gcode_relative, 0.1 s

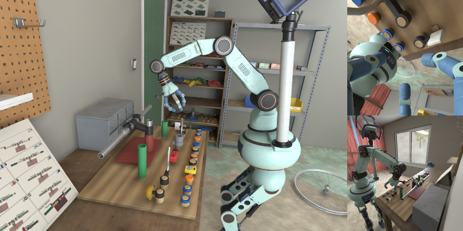R 424 108 1045, -51 -6 -86, 37 -92 -16, 55, tips 0 -38 146, 30 17 146, -30 17 146. Base. Camera 249 1255 1410, 16 -93 -34, -98 -19 5

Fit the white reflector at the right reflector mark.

G91 G1 X-2.1 Y-10.8 Z-21.8 A-2.4 B0.4 C-5.3 S66.5
